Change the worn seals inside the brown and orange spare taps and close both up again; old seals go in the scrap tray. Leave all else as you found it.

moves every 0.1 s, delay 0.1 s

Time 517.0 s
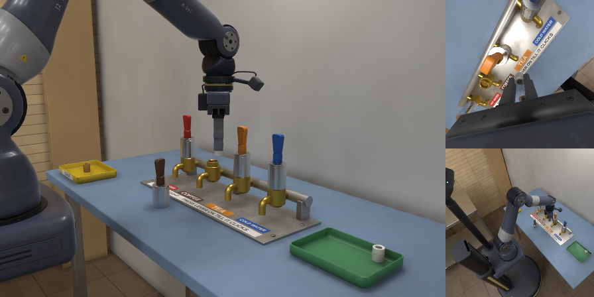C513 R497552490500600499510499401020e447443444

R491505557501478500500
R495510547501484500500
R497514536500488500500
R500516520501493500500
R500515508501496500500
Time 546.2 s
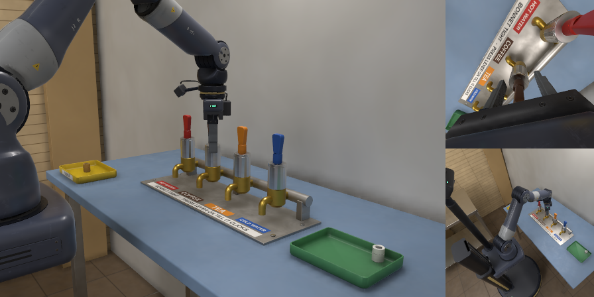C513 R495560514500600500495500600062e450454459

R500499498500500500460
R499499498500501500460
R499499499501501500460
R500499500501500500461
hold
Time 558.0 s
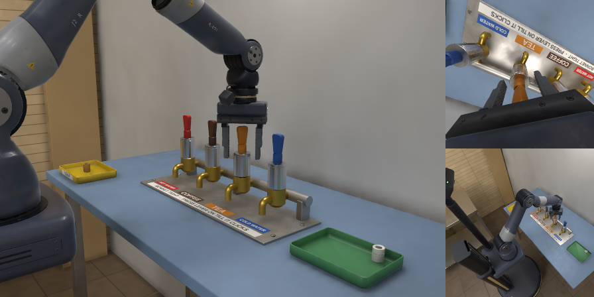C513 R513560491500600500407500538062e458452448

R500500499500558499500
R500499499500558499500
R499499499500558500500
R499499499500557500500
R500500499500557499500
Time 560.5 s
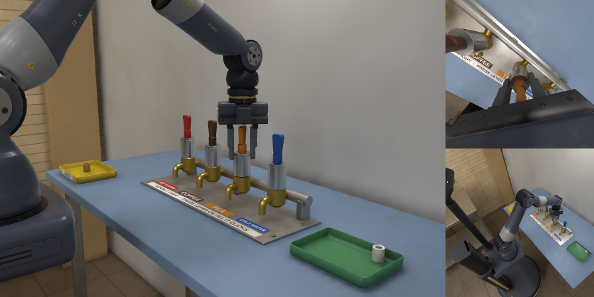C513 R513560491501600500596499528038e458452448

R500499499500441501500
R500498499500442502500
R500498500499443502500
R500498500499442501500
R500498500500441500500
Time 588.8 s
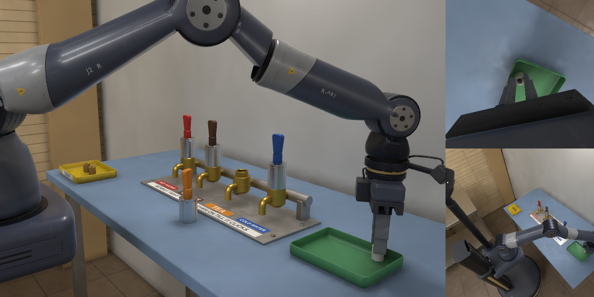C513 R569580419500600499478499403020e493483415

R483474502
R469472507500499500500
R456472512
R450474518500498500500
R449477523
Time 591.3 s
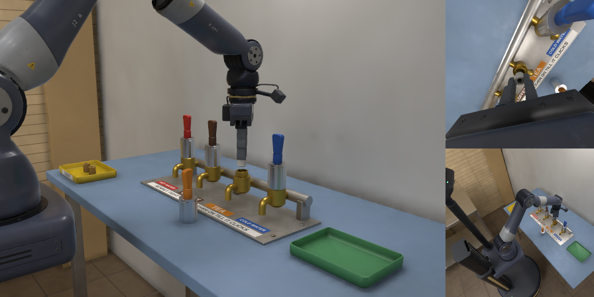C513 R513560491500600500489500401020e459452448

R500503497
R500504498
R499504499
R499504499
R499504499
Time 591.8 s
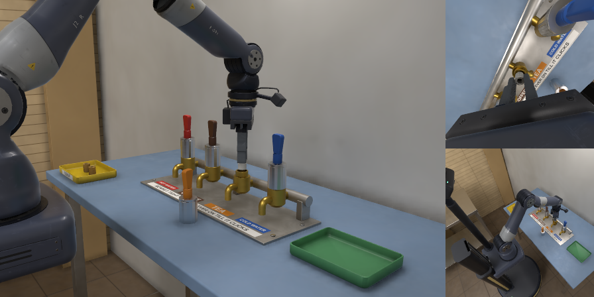C513 R513562491500600500489500401020e459453449

R500504499
R500504499
R500504499
R499504499500500500515
R499502499500500500513
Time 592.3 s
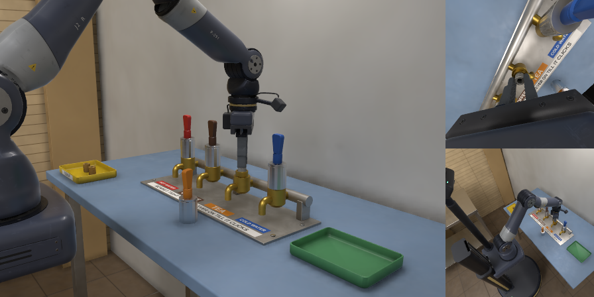C513 R513565491500600500489500401020e460454449

hold
hold
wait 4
R500499498
hold
hold
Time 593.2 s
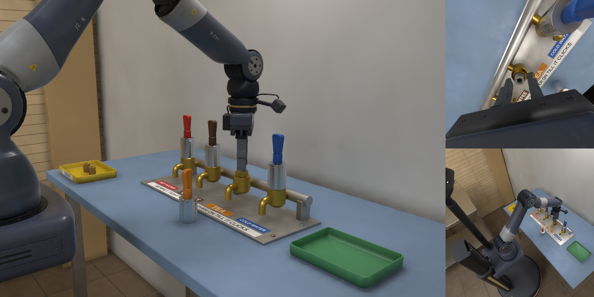C513 R513565490500600500489500401033e460454449

hold
R499490499
R497480498500500500524
R491475493
R482475485
R472477477
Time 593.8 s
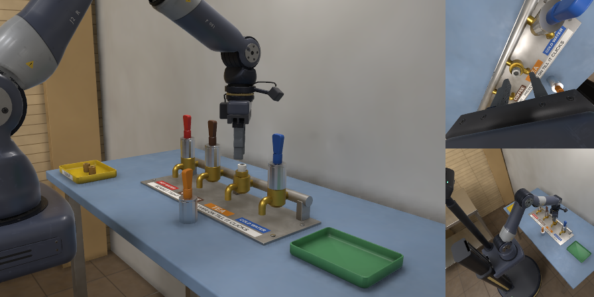C513 R509555487500600500489500401051e455448445

R463481471
R458487467
R457493466500500500500
R463501471
R472508478
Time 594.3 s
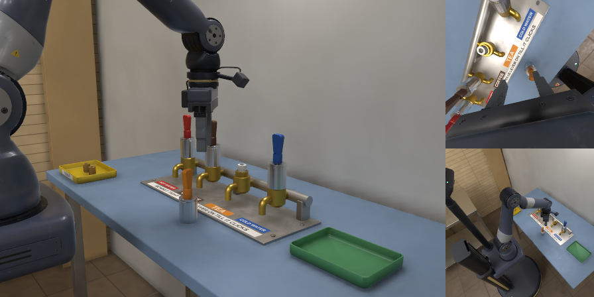C513 R487550471500600500488500401057e438435432

R483513486
R491514492
R496510497
R499503499
hold
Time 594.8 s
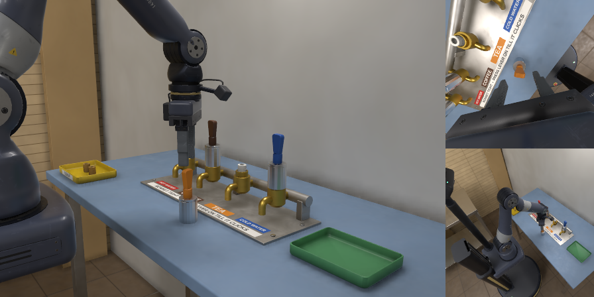C513 R482556467500600500488500401057e438435432

hold
R501509500
R501520500
R501526500
R500528499
R499530499
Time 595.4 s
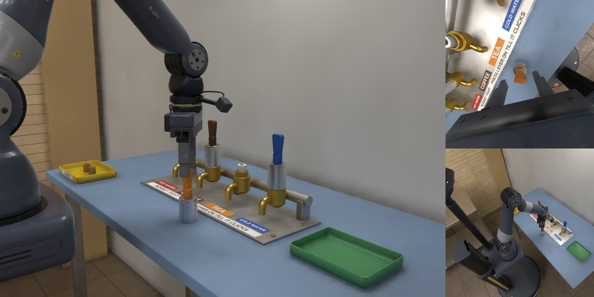C513 R483567467500600499488499401057e445439437

R500530499
R500525499
R500519499
R499510500
R500502500
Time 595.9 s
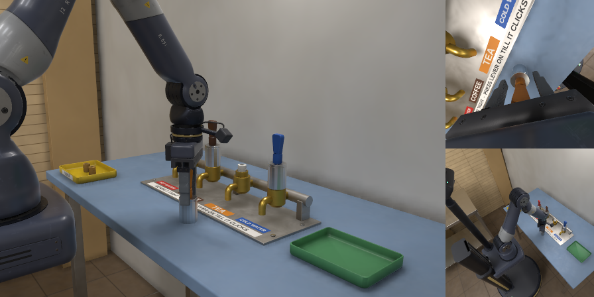C513 R483579467500600499488499401057e452445443

hold
R500500499500500500460
R500500499500500500460
R500499499501500500460
R500499499501500500460
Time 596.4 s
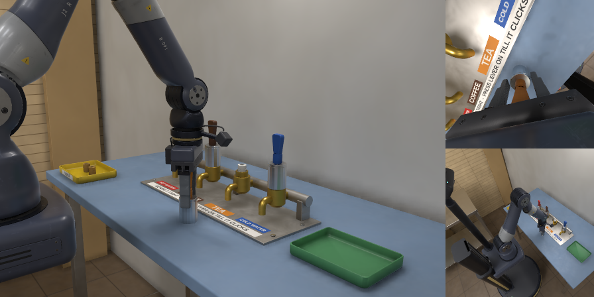C513 R483579467500600500488500401039e452445443

R499499500500500500490
R499499500500500500490
R500500499500500500490
R500500499
hold
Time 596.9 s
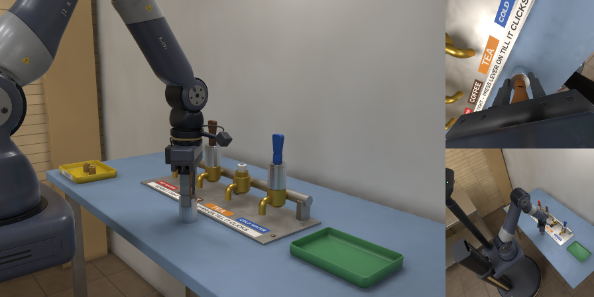C513 R483579467500600500488500401038e452445443

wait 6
R500500500
hold
hold
R500489500
R502477501
R507465505
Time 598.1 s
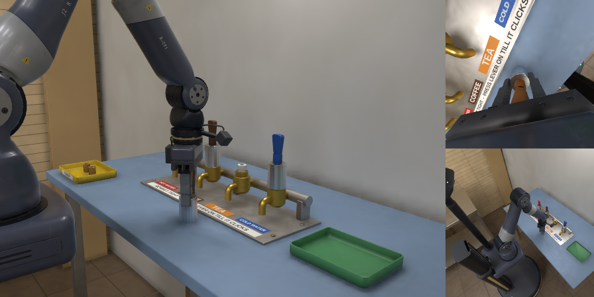C513 R483576468500600500488500401038e449443441

R514459511
R524459518
R532463524
R538468529
R539476531
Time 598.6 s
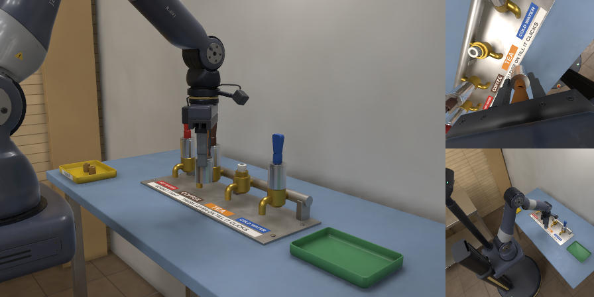C513 R495555477500600500488500401038e447440439

R538485529
R532495525
R522504517
R512510509
R504513503
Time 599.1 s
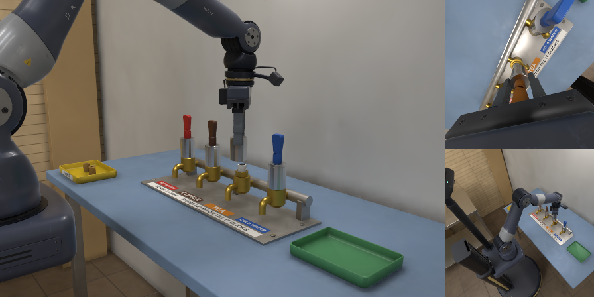C513 R512551490499600500489500401038e456449446

R501513500
R500508499
hold
R499499499
hold
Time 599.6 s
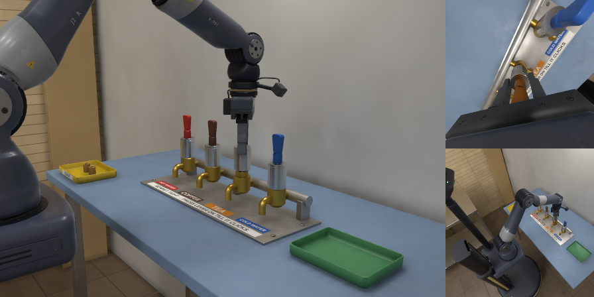C513 R513556491500600500489500401038e457451447

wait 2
R500500499
R500502498
R499503498
R499503499
R499503499
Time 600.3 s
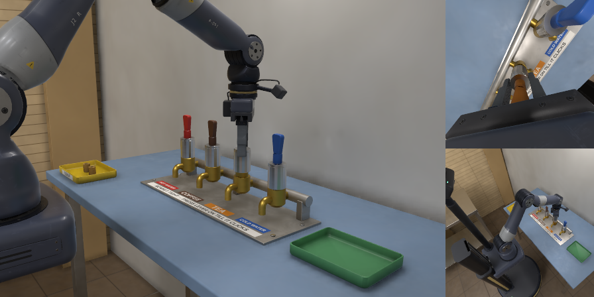C513 R513558491500600500488500401038e458451447

R500503499
R500503499
R500503500
R500499500
hold
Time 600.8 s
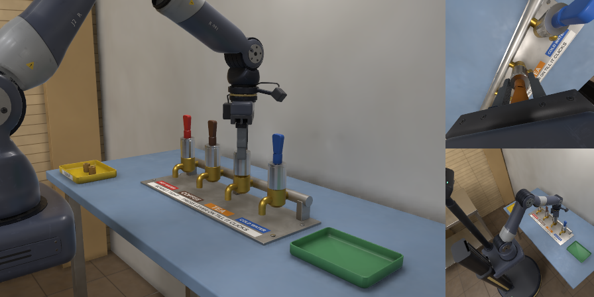C513 R513559491500600500488500401038e458452448

hold
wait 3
R500499500500524499500
R500499500500549499500
R500499500500558499500
R500499500500559499500
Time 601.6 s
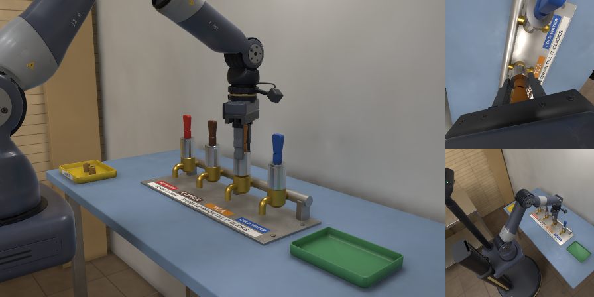C513 R513559490500600500445500416038e458452447

R500499500500559499500
R500499500500558499500
R500499500500558499500
R500499500499559499500
R500499500499559499500
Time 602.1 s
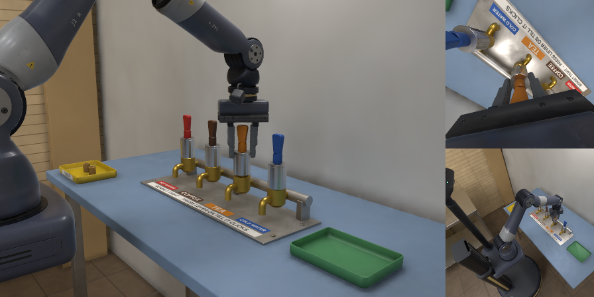C513 R513559490499600500401499511038e458452448

R500500500500559499500
R501500500500559499500
R501500500500557498500
R501500500499558498500
R501500500499558499500
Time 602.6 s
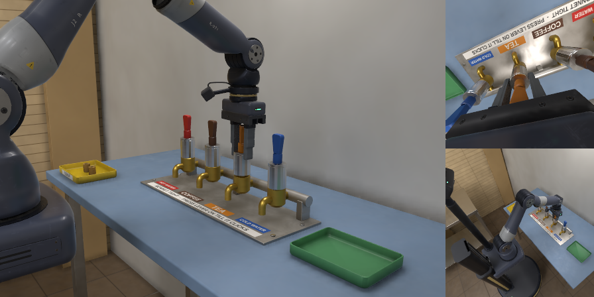C513 R513559491499600500465499594038e458452448

R501500500499558499500
R501500500499558499500
R501500500499558499500
R501500500499558499500
R501500500499558499500
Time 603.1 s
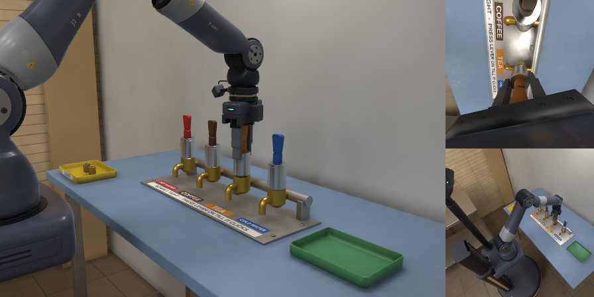C513 R513559491500600500567500574038e458452448

R500500500499559499500
R500500500500558499500
R500500499500559499500
R500500499500559499500
R500500499499553499500
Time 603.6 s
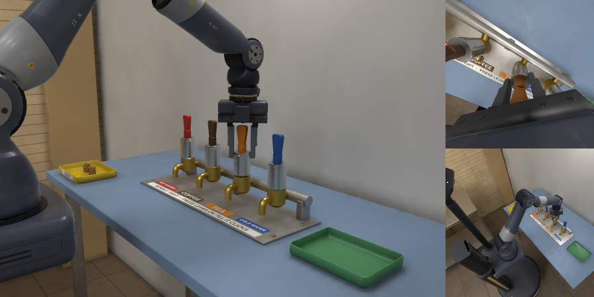C513 R513559491499600500596501472038e458452448

R500500500499533499500
R500500500500511499500
R500500500500502499500
hold
R500499499500500500500
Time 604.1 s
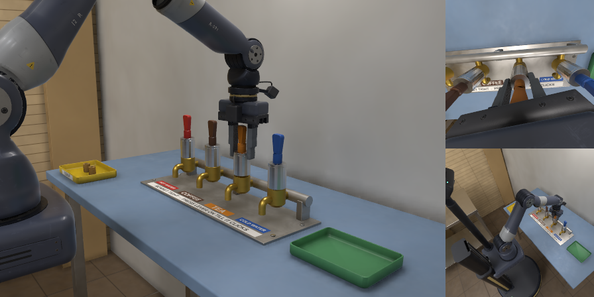C513 R513559491499600500577501436038e458452448

hold
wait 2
R499499499500500500515
R499499499500500500509
hold
hold
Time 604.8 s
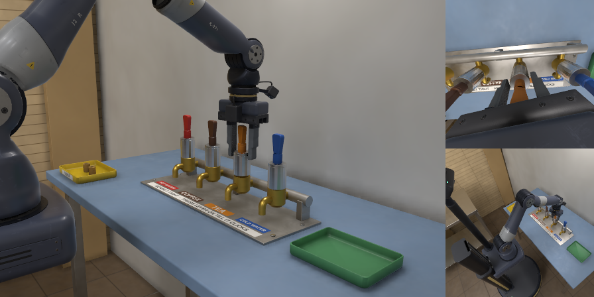C513 R513559491499600500577501436047e458452448

R500500499500498500515
R500500499500480499500
R500500500500457499500
R500499500500445500500
R500499499500443501500
R500499499500442501500
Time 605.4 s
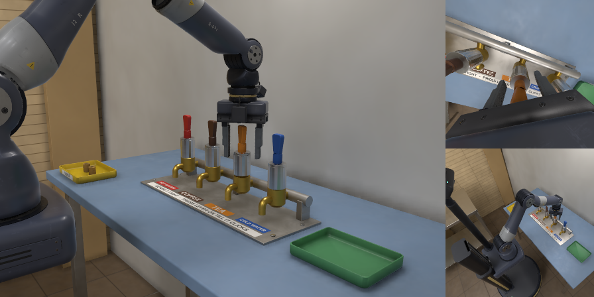C513 R513559491500600500600500507062e458452448

R499500499501442501500
R499500499501442500500
R500499499500442500500
R500498499500441500500
R499499499500442501500
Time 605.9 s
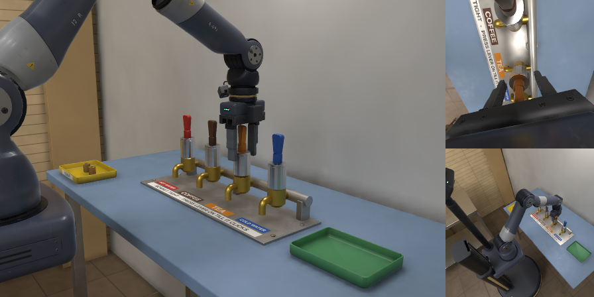C513 R513559491500600500538500592062e458452448

R499499499500442501500
R500500499500443501500
R500499499500442500500
R499499499501443500500
R499499499501442501500
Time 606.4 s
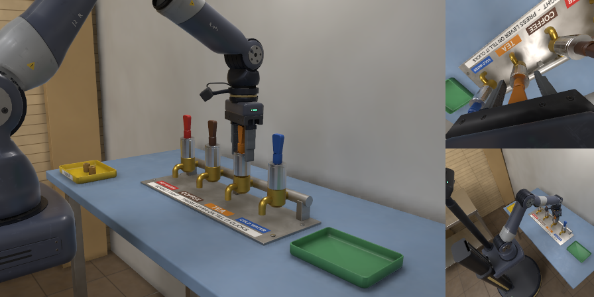C513 R513559491500600500435500576062e458452448

R500499499500441501500
R500499499500443500500
R499499499500442500500
R499499499500442500500
R500499499500442501500
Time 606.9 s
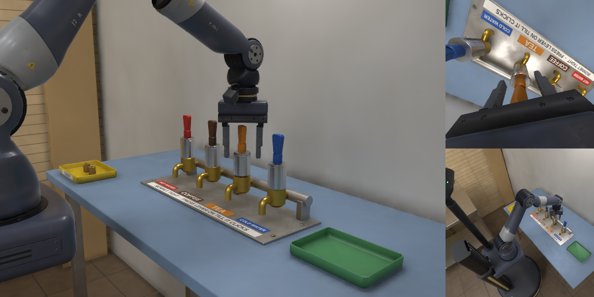C513 R513559491500600500401500486062e458452448

R500499499500442501500
R500500499501442500500
R499499499501442500500
R499499499500443500500
R499499500500442500500
